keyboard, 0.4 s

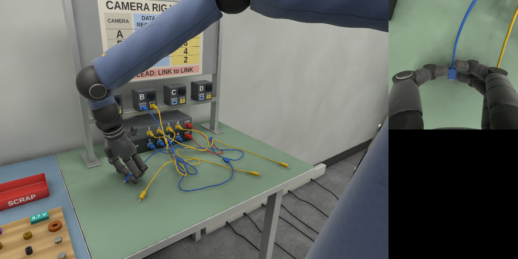R -209 484 752, 16 96 21, 82 -1 -57, 13, tips 0 -21 159, 15 10 160, -15 18 160. Base. Camera 1296, 1 38 93, 100 -2 0

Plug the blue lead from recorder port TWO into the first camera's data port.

> x13 thumb 0 8 -4 index 0 -4 -3 middle 0 -5 -3
